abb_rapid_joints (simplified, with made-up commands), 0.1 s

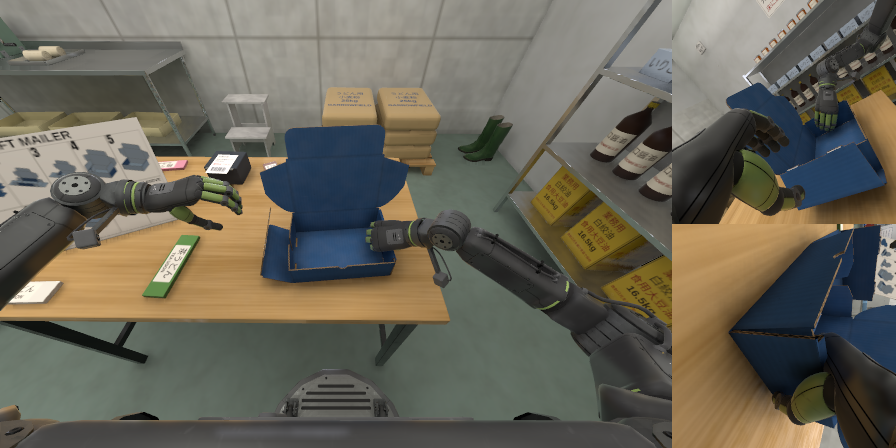R joints 38 47 -51 114 58 -53 -57, 483 -131 20, 61 -5 -79, -7 99 -11, 6, tips 13 37 123, 21 57 124, 4 58 124, -13 59 121, -28 59 109. L joints 30 70 -27 101 140 -60 -69, 431 241 178, 15 -57 -81, -22 78 -59, 51, tips 15 -14 124, 21 -80 125, 4 -80 125, -12 -81 122, -28 -83 109. Torso joints 351. Base. Head 0 49. Camera 98 1 537, 66 0 -75, 0 -100 0
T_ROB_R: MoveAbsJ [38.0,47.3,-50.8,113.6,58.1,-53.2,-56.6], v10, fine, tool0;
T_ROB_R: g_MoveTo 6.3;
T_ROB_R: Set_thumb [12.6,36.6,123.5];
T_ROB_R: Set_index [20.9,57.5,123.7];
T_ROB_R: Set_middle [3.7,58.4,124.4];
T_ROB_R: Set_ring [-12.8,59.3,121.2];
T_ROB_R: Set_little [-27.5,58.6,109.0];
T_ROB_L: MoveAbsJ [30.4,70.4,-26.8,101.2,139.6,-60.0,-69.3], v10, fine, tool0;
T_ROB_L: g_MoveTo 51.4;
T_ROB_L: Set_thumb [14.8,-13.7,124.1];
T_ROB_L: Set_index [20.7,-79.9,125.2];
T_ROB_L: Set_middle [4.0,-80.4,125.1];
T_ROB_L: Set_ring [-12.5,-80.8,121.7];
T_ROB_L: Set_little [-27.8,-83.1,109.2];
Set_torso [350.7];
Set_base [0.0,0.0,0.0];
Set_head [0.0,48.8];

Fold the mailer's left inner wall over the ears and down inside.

T_ROB_R: MoveAbsJ [37.5,47.2,-51.2,113.1,57.7,-52.6,-57.3], v50, fine, tool0;
T_ROB_R: g_MoveTo 0.0;
T_ROB_R: Set_thumb [12.6,45.3,120.6];
T_ROB_R: Set_index [20.8,56.5,123.7];
T_ROB_R: Set_middle [3.7,58.5,124.5];
T_ROB_R: Set_ring [-12.8,59.2,121.2];
T_ROB_R: Set_little [-27.4,58.6,109.0];
T_ROB_L: MoveAbsJ [27.9,69.1,-26.0,100.0,140.6,-59.4,-72.6], v100, fine, tool0;
T_ROB_L: g_MoveTo 55.1;
T_ROB_L: Set_thumb [14.8,-11.2,124.1];
T_ROB_L: Set_index [20.7,-82.4,125.2];
T_ROB_L: Set_middle [4.0,-82.4,125.1];
T_ROB_L: Set_ring [-12.5,-82.8,121.7];
T_ROB_L: Set_little [-27.8,-84.6,109.2];
